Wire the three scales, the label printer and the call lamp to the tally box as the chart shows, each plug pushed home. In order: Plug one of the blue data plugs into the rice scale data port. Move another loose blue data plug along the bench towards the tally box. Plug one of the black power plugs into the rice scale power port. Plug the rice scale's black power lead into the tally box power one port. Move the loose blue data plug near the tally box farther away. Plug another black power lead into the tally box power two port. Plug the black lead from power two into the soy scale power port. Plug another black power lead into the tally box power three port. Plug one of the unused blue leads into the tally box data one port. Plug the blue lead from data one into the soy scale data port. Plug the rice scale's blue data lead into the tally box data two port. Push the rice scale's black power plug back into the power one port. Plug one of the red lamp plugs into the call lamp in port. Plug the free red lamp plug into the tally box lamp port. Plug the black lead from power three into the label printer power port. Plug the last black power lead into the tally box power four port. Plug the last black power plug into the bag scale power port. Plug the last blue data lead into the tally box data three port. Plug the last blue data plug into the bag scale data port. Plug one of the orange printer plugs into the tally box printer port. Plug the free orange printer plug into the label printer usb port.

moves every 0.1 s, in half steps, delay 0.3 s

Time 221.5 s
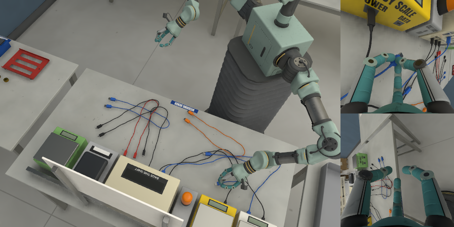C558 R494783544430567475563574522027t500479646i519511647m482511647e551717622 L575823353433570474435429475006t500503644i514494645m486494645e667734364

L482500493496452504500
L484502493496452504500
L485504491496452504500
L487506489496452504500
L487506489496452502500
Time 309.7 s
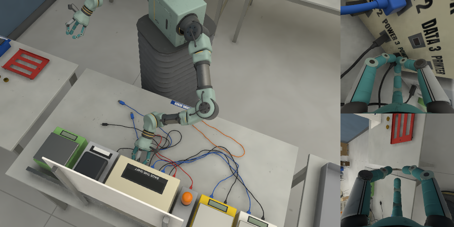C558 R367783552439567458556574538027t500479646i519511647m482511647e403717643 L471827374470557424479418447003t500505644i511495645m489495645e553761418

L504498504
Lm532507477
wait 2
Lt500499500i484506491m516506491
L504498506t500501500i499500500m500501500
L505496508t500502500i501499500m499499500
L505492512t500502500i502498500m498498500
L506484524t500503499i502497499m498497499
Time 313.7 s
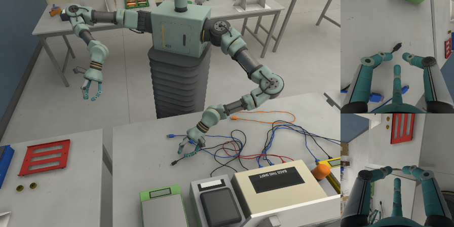C549 R386677438472567432526574562027t500479646i519511647m482511647e366612533 L507719379441571461441429462027t500522647i518490646m481489646e604648417

L462536471
L466540475
L476536479
L485528486
L493516492
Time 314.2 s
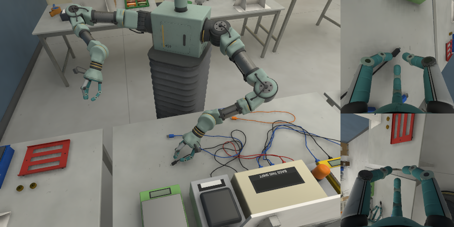C549 R386677438472567432526574562027t500479646i519511647m482511647e366612533 L501724375441571461441429461027t500522647i518490646m481489646e597651414

L498508499
Li501498501
Lm500498501
Lm500497502
L502504501501500498500t500495500i497500501m503500501
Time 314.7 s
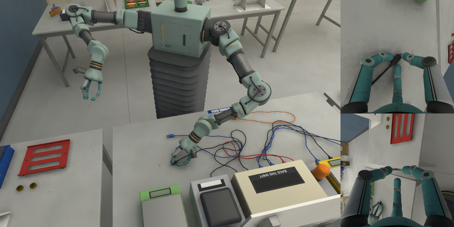C549 R386677438472567432526574562027t500479646i519511647m482511647e366612533 L497729372441571461441429461025t500522647i517491646m482491646e592654413

Lm503500501
Lt500495500i497500501m504500501
Lt500495500i496500501m504500501
Lt500495500i496500501m504500501
Lt500495500i496500501m505500501
Lt500495500i500497500m500498500
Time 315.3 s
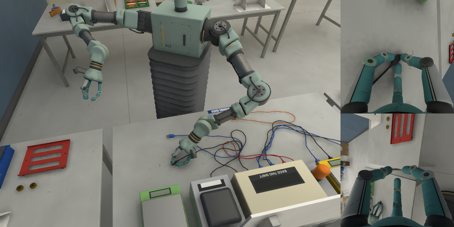C549 R386677438472567432526574562027t500479646i519511647m482511647e366612533 L497729372441571461441430461017t500517647i515494646m485494646e591654413

Lt500495500i501497500
hold
Lt500495497i489504496m511504496
hold
Li490504496
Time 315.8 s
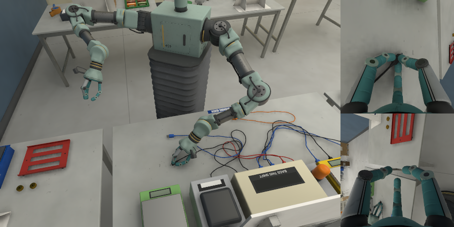C549 R386677438472567432526574562027t500479646i519511647m482511647e366612533 L497729372441571461441430461010t500510647i513495646m487495647e591654413

L502494504t500495497i490503495m511504495
L502482504t500494497i489503495m512504495
L502466504t500493497i487504494m513504494
L505450504t500494497i486505493m514505493
L509442504i485505492m516506491
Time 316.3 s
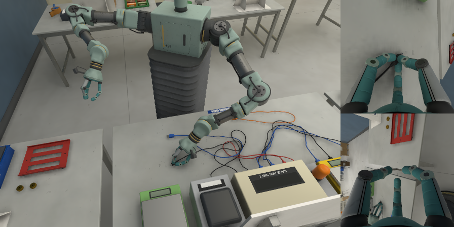C549 R386677438472567432526574562027t500479646i519511647m482511647e366612533 L497729372441571461441430461007t500509646i512496647m488496647e591654413

L512444507t500494496i483506491m517506490
L512456507i482506490m518507489
L508472506t500493496i481507489m519507489
Li480507488m520507488
Lt500492496i479508487m521508487
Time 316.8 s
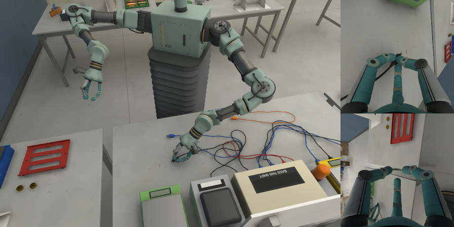C549 R386677438472567432526574562027t500479646i519511647m482511647e366612533 L498721372442571461441430461005t500506645i512496647m489496647e594649412

Li478508487m522508487
Lt500491495i477508486m523509485
Li476509485m524509484
Lt500491495i475509484m525509484
L502496501
L501496498
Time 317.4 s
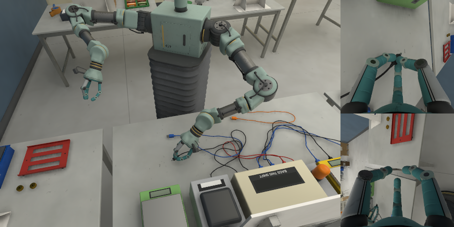C549 R386677438472567432526574562027t500479646i519511647m482511647e366612533 L499718373442571461441430461004t500505644i512496646m489496646e595646412

hold
Lm526509483
hold
hold
L494492495499486502500i474508484m526508484
L487486488499474502500
